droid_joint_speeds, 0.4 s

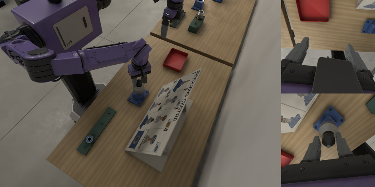R joints 111 11 71 80 -39 -95 -57, 515 13 142, 0 0 -100, -51 -86 0, 39. L joints 164 -1 -7 96 27 -81 15, 496 284 274, 0 0 -100, 0 -100 0, 94. Torso joints 752. Base. Camera 790 -373 809, -29 43 -85, 80 60 3

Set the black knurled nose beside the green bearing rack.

[0.33, -0.16, -0.42, -0.01, 0.34, 0.33, 1.68, 0.59, 0.00, 0.00, 0.00, -0.01, 0.00, -0.02, 0.01, 0.00, -0.005, 0.000, 0.000, 0.000]
